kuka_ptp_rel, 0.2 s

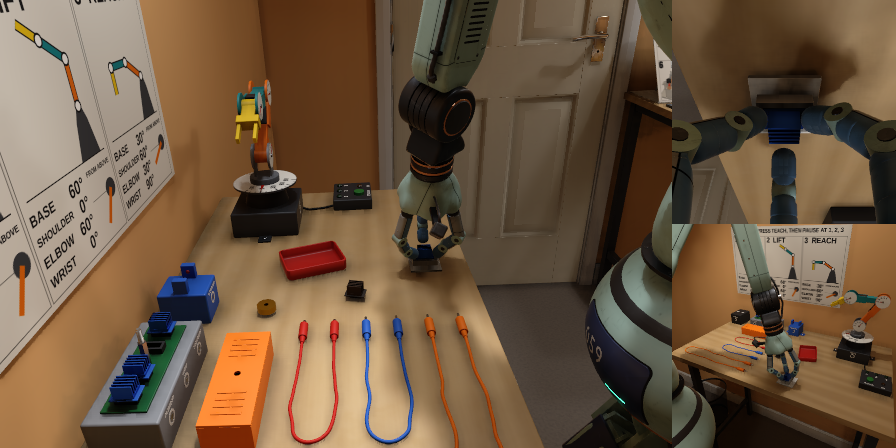R joints 29 20 140 -65 12 67, 251 -225 35, 0 -28 -96, 86 -49 15, 28, tips 0 -22 147, 19 11 146, -19 11 147. Torso joints 265. Base. Camera 371 509 433, 3 -90 -43, -100 0 -6

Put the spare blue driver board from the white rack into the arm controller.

PTP_REL {A1 -0.01, A2 0.18, A3 -0.01, A4 -0.75, A5 -0.08, A6 0.77}
GRIP(27.7)
